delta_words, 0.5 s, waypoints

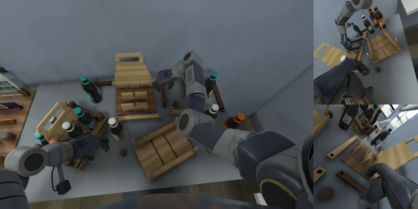R 39 678 488, -1 99 14, -100 0 -5, 38, tips 15 20 124, 23 73 126, 6 73 125, -10 40 66, -22 39 59. L -223 602 129, 0 100 -1, -75 0 -66, 41, tips 15 -19 124, 24 -75 125, 6 -74 125, -10 -40 66, -21 -39 59. Base. Head -6 60. Camera 735, 0 87 50, 100 0 0

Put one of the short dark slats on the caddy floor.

R down 40 away 2 tipaway 0 open 1t500500500i500500500m500500500r500500499l500500499 L right 0 open 1t500500500i500499500m500500500r500500500l500500500 B500500500 E500500
